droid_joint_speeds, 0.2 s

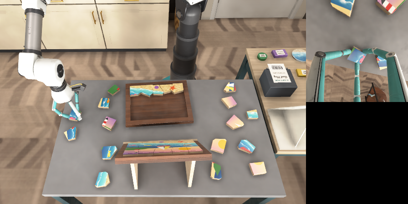R joints 88 120 -121 86 -86 57 -168, 112 -706 838, 0 0 -100, 67 -74 0, 42, tips 0 -27 199, 23 12 199, -25 14 199. Torso joints 444. Base. Camera 767 -687 1734, -48 29 -83, 53 85 -2

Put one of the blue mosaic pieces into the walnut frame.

[-0.03, 0.02, 0.05, 0.03, -0.01, 0.02, 0.01, 0.84, 0.000, 0.000, 0.000, 0.000, 0.000, 0.000, 0.000, 0.000, 0.000, 0.000, 0.000, 0.000, 0.00]
